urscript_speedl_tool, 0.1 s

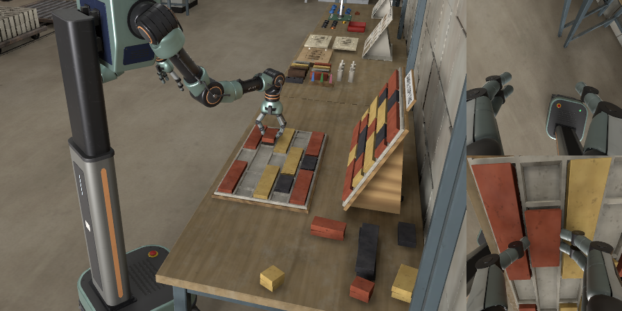R 159 883 1817, 0 100 0, 96 0 -27, 44, tips 0 -30 145, 12 31 146, -12 30 146. L -272 782 2118, 24 91 34, 70 8 -71, 102, tips 0 60 146, 12 -59 147, -12 -59 147. Base. Camera 1791, 0 48 88, 100 0 0

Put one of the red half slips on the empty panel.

speedl(in_tool([0.003, -0.001, 0.007, 0.00, 0.00, 0.00]), a=5) # right
rq_move(197) # right
set_thumb([0.000, -0.140, 0.070]) # right
set_index([0.000, 0.104, 0.041]) # right
set_middle([0.000, 0.117, 0.050]) # right
speedl(in_tool([0.000, 0.000, 0.000, 0.00, 0.00, 0.00]), a=5) # left
rq_move(49) # left
set_thumb([0.000, 0.000, 0.000]) # left
set_index([0.000, 0.000, 0.000]) # left
set_middle([0.000, 0.000, 0.000]) # left
set_base([0.000, 0.000, 0.00])
